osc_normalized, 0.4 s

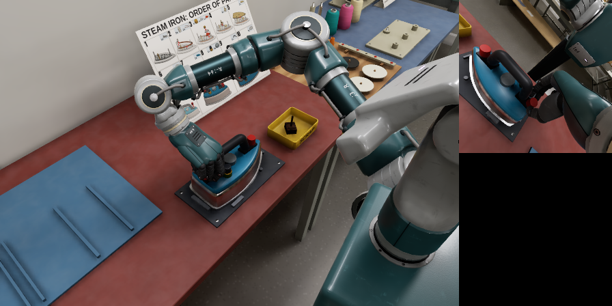R 440 -90 104, 0 0 -100, -99 -12 0, 19, tips 15 26 125, 24 60 126, 7 60 126, -10 40 65, -21 39 60. Base. Camera 113 308 707, 38 -57 -72, -83 -56 0

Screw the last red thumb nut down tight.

[0.000, 0.000, 0.000, 0.000, 0.000, 0.000, 1.00, 0.000, 0.000, 0.000, -0.005, -0.040, 0.001, 0.000, -0.043, -0.004, 0.000, 0.000, 0.000, 0.000, 0.000, 0.000, 0.000, 0.000, 0.000]
